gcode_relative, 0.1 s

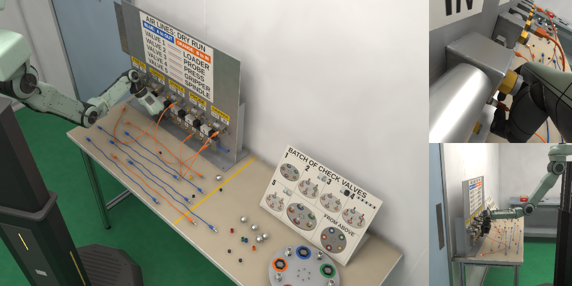R 651 -243 63, 22 -6 -97, -51 -86 -6, 6, tips 21 38 129, 28 73 132, 8 54 75, -14 52 67. Base. Camera -845 -903 1464, 69 18 -70, 25 -97 0

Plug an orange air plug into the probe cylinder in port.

G91 G1 X0.0 Y0.0 Z0.0 A0.0 B0.0 C0.0 S7.6
M100 (thumb) 0.0 1.8 -0.1
M100 (ring) 0.0 0.5 2.7
